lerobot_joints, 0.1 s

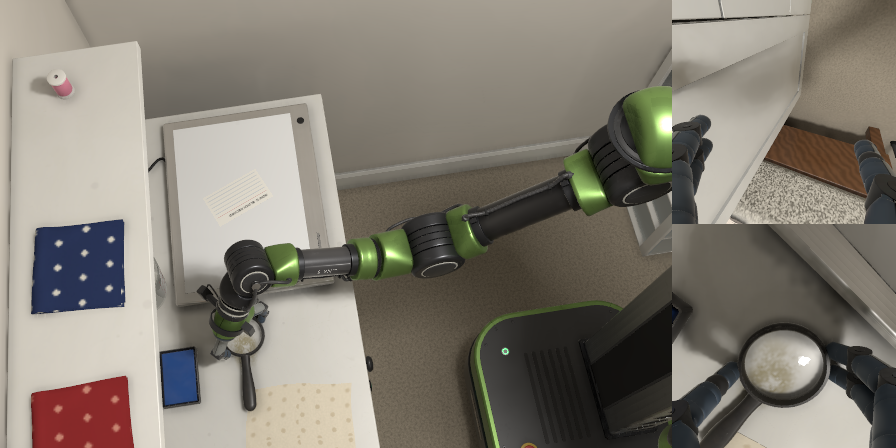R joints -4 53 59 -154 80 -38, 786 -124 877, 0 0 -100, -71 -71 -1, 77, tips 0 -48 145, 12 46 146, -12 47 146. L joints 40 13 92 -28 -107 -41, 446 597 677, 33 34 -88, -94 6 -33, 126, tips 0 75 145, 12 -74 147, -12 -74 147. Torso joints 462. Camera 612 277 2332, -3 -38 -92, -99 15 -3
{"right_j1.pos": -3.9, "right_j2.pos": 53.0, "right_j3.pos": 59.0, "right_j4.pos": -154.3, "right_j5.pos": 80.3, "right_j6.pos": -38.4, "right_grip.pos": 61, "right_thumb_x.pos": 0.0, "right_thumb_y.pos": -48.2, "right_thumb_z.pos": 145.3, "right_index_x.pos": 11.5, "right_index_y.pos": 45.7, "right_index_z.pos": 146.4, "right_middle_x.pos": -11.5, "right_middle_y.pos": 46.6, "right_middle_z.pos": 146.4, "left_j1.pos": 39.7, "left_j2.pos": 13.0, "left_j3.pos": 91.8, "left_j4.pos": -28.5, "left_j5.pos": -107.3, "left_j6.pos": -40.5, "left_grip.pos": 100, "left_thumb_x.pos": 0.0, "left_thumb_y.pos": 75.2, "left_thumb_z.pos": 145.4, "left_index_x.pos": 11.5, "left_index_y.pos": -74.1, "left_index_z.pos": 146.5, "left_middle_x.pos": -11.5, "left_middle_y.pos": -74.1, "left_middle_z.pos": 146.5, "t1.pos": 462.1}

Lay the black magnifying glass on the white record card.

{"right_j1.pos": -3.7, "right_j2.pos": 53.5, "right_j3.pos": 60.2, "right_j4.pos": -154.2, "right_j5.pos": 81.7, "right_j6.pos": -37.7, "right_grip.pos": 50, "right_thumb_x.pos": 0.0, "right_thumb_y.pos": -30.8, "right_thumb_z.pos": 143.4, "right_index_x.pos": 11.5, "right_index_y.pos": 29.7, "right_index_z.pos": 145.2, "right_middle_x.pos": -11.5, "right_middle_y.pos": 30.7, "right_middle_z.pos": 145.2, "left_j1.pos": 39.7, "left_j2.pos": 13.0, "left_j3.pos": 91.8, "left_j4.pos": -28.5, "left_j5.pos": -107.4, "left_j6.pos": -40.6, "left_grip.pos": 100, "left_thumb_x.pos": 0.0, "left_thumb_y.pos": 75.2, "left_thumb_z.pos": 145.4, "left_index_x.pos": 11.5, "left_index_y.pos": -74.1, "left_index_z.pos": 146.5, "left_middle_x.pos": -11.5, "left_middle_y.pos": -74.1, "left_middle_z.pos": 146.5, "t1.pos": 462.1}
